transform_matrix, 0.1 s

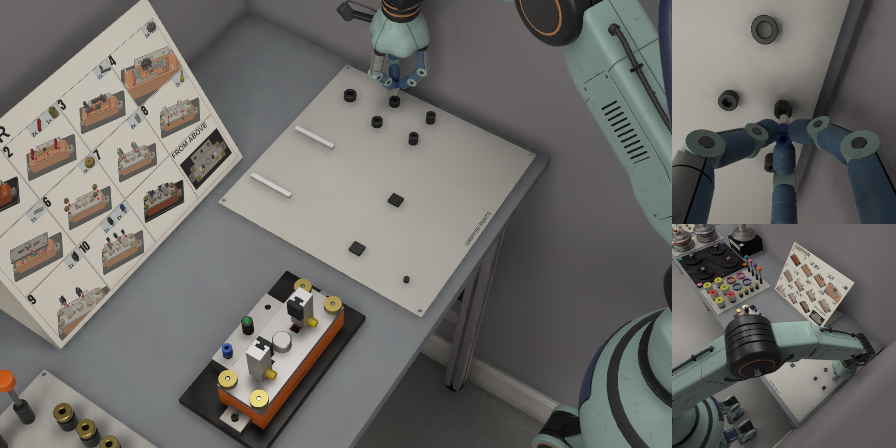R 563 -246 62, 1 -3 -100, -31 -95 2, 9, tips 0 -12 146, 11 6 146, -11 6 147. Base. Camera 47 704 1153, 32 -49 -81, -83 -56 0
matrix: 0.950 -0.312 0.010 0.563 -0.312 -0.950 -0.029 -0.246 0.019 0.024 -1.000 0.062; gripper: 0.009; thumb: 0.000 -0.012 0.146; index: 0.011 0.006 0.146; middle: -0.011 0.006 0.147
base: 0.000 0.000 0.000

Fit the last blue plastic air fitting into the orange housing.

matrix: 0.965 -0.262 0.012 0.562 -0.262 -0.965 -0.028 -0.238 0.019 0.024 -1.000 0.106; gripper: 0.000; thumb: 0.000 -0.006 0.143; index: 0.003 0.002 0.142; middle: -0.003 0.001 0.142
